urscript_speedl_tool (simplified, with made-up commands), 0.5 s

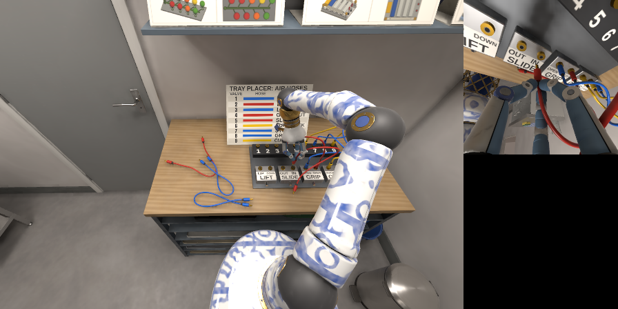R 272 603 495, 30 91 -30, 95 -28 11, 6, tips 0 -15 149, 9 0 147, -7 5 147. Base. Head 0 50. Camera 735, 0 77 64, 100 0 0

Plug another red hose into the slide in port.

speedl(in_tool([0.005, 0.013, 0.003, 0.00, 0.00, 0.00]), a=5)
rq_move(255)
set_thumb([0.000, 0.000, 0.000])
set_index([0.000, 0.000, 0.000])
set_middle([0.000, 0.000, 0.000])
set_base([0.000, 0.000, 0.000])
set_head([0.00, 0.00])
